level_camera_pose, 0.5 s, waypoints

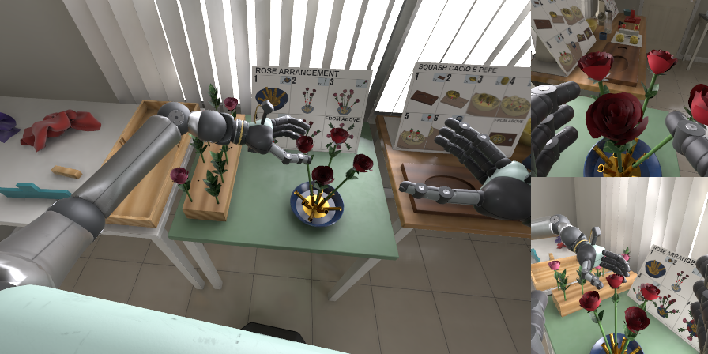R 288 332 286, -73 7 68, 67 -14 73, 126, tips 0 -75 145, 23 74 147, 0 74 147, -23 74 147. L 93 465 453, 96 27 2, 3 -3 -100, 82, tips 0 51 145, 23 -42 146, 0 -49 147, -23 -45 146. Base. Camera 739, 0 80 60, 100 0 0
R572583322427507568567486573126t500500500i500500500m500500500r500500500 L523616363596527502503497400082t500500500i500500500m500500500r500500500 B500500500

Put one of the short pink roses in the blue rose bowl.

L518615363596527502503497400076t500497500i500497500m500503500
